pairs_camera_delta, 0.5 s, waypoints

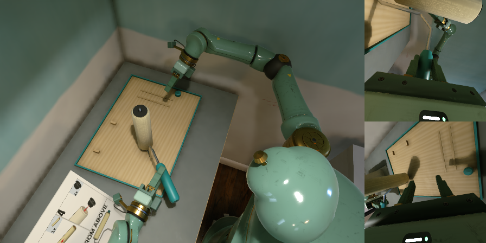R -46 -140 974, -51 69 52, 28 -44 85, 53. L -66 164 794, 46 -74 49, 5 -53 -84, 31. Base. Camera 911, 5 -53 -84

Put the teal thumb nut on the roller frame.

R: position x=+10 y=-10 z=+43 rotation rx=+20.7 ry=-4.6 rz=-13.2 grip=-4 | L: position x=+0 y=+0 z=+0 rotation rx=-0.3 ry=+0.2 rz=-0.1 grip=-10
